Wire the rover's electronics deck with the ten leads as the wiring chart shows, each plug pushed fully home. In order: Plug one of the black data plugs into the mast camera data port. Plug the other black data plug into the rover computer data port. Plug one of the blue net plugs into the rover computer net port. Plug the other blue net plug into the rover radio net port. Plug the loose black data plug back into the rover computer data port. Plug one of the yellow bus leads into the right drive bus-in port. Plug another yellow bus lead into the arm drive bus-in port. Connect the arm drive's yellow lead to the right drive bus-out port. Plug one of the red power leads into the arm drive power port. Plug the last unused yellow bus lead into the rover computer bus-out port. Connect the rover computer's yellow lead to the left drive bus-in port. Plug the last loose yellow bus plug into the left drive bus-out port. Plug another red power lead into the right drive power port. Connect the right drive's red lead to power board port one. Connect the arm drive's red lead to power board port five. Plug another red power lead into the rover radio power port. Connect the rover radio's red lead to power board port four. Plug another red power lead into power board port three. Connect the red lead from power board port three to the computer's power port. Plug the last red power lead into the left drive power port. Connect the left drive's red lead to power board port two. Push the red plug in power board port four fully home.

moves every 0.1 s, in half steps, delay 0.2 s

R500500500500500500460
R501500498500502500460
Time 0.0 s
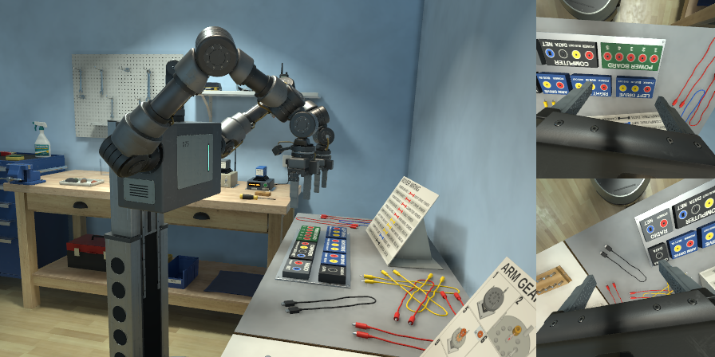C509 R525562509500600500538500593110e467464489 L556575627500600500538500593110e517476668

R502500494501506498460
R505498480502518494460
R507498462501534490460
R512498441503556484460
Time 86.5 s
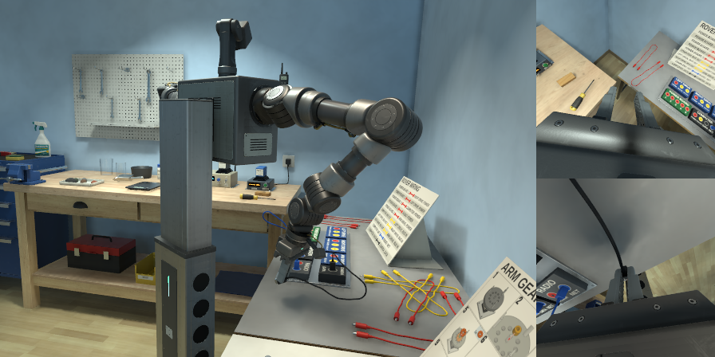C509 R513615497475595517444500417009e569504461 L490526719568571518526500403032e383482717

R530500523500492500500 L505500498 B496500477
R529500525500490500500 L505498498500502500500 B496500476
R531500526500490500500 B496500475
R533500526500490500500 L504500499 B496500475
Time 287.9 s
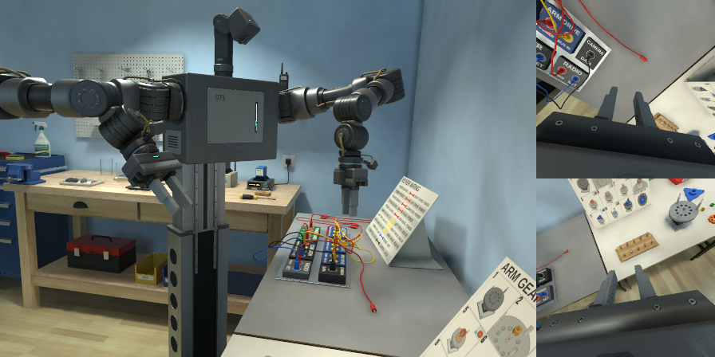C509 R459549432564570468455500410033e352496455 L562570503501598481544483412029e597480561

L545560444465406539500
L535586453469414540500
L525608464471424541500e513620547
L513620481478446533500e502612537
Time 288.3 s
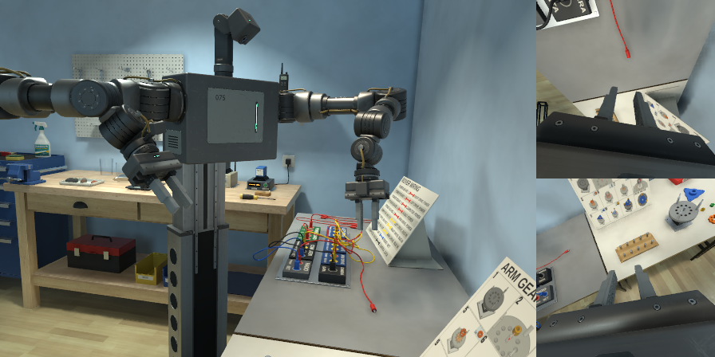C509 R459549432564570468456500410033e352496455 L570577493498593462586482452029e602492568

L506618494486466521500
L500608500492484512500
L499592497
L499564497497498501500
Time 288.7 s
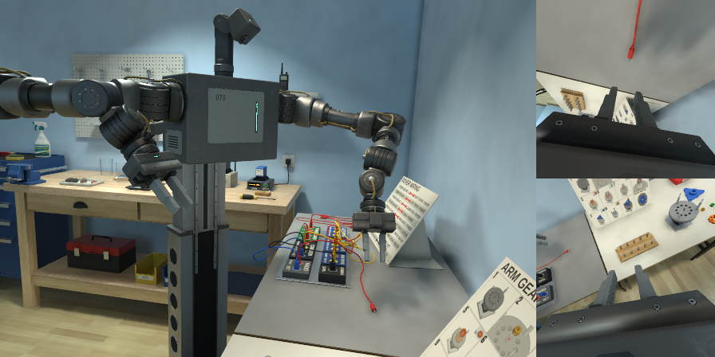C509 R459549432564570468455500410033e352497455 L575599488497586449600499492029e603513574

L497536497
L499514497
hold
hold
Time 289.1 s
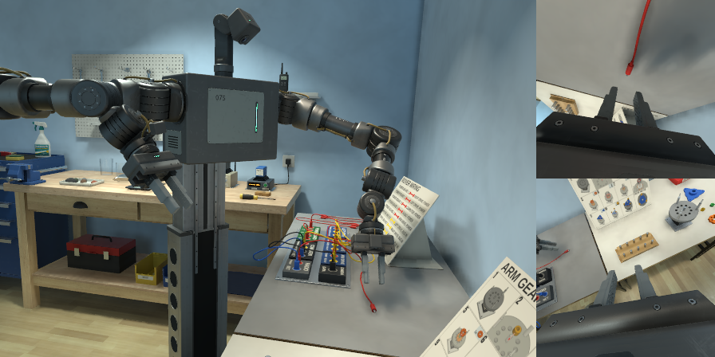C509 R459549432564570468455500410033e352497455 L575612488497585447600501495029e601523575

hold
L499512497500504500500
L501524492500506500500
L501542492500506500500e486520485
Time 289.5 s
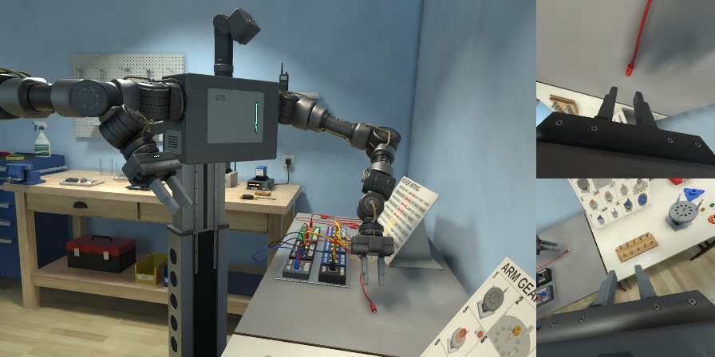C509 R459549432564570468456500410033e352497455 L575613487497585447600501495029e600523575

L503554492500504500500
L503558499
L504554501500502500500
L501540503
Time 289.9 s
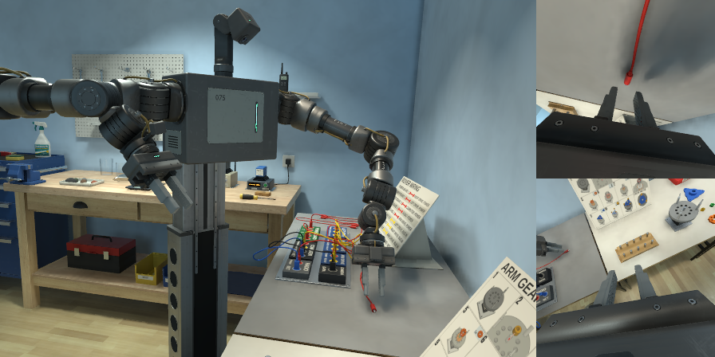C509 R459549432564570468455500410033e352496455 L575621486495585447600501491029e598527573

L499528502
L498512499
hold
hold
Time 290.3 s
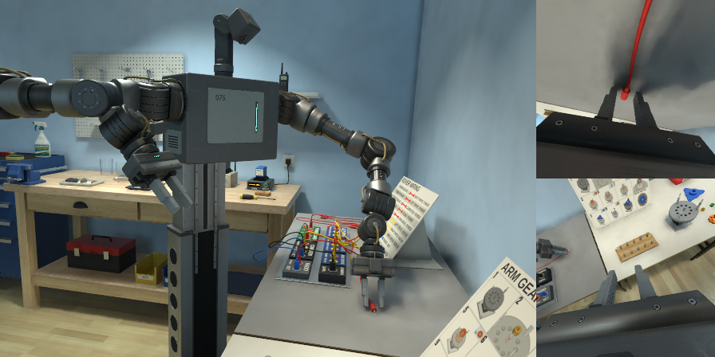C509 R459549432564570468455500410033e352496455 L575628486494585447600501491029e595532572

L498500499500500500471
hold
hold
hold
hold
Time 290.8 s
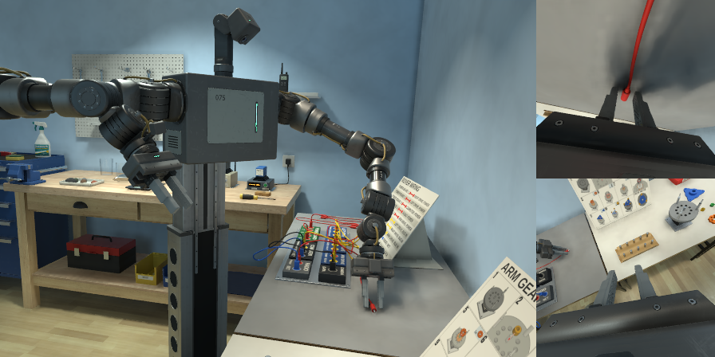C509 R459549432564570468455500410033e352496455 L575628486495585447600501491019e595533572

hold
L500498500
L499486502
L499470502
L501440503e521458507
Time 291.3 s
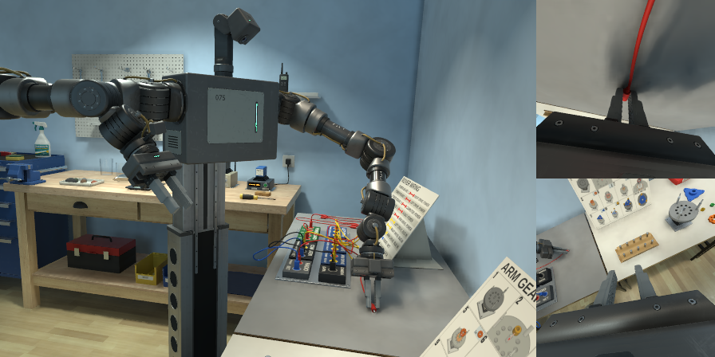C509 R459549432564570468455500410033e352496455 L575628486494585447600501491011e595532572

L501418503e527442507
L506410500499504496500
L507418498498512493500
L514408496495526485500
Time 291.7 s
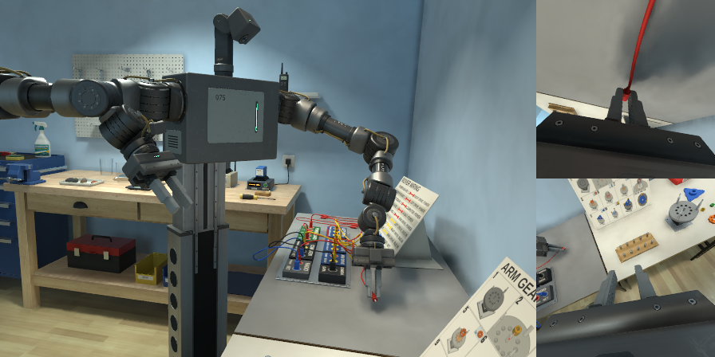C509 R459549432564570468456500410033e352496455 L575618486495584447600500491011e599526573

L518396504491544476500
L515396535486564461500e536418555
L507410572482578449500e538426585
L495432611477586443500
